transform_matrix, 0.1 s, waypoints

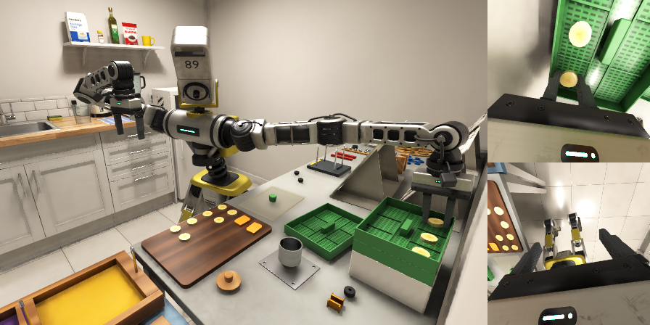R 281 -111 262, 0 0 -100, 0 -100 0, 110. L 89 809 134, 2 10 -99, -19 -98 -11, 31. Base. Camera 809 716 486, -78 -52 -35, -55 83 0
right matrix: 1.000 0.000 0.000 0.281 0.000 -1.000 0.001 -0.111 0.000 -0.001 -1.000 0.262; gripper: 0.110
left matrix: 0.982 -0.185 0.021 0.089 -0.187 -0.977 0.104 0.809 0.001 -0.106 -0.994 0.134; gripper: 0.031
base: 0.000 0.000 0.000

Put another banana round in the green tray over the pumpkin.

right matrix: 1.000 0.000 0.000 0.281 0.000 -1.000 0.000 -0.111 0.000 0.000 -1.000 0.262
left matrix: 0.982 -0.186 0.022 0.089 -0.187 -0.977 0.105 0.810 0.002 -0.107 -0.994 0.126; gripper: 0.026
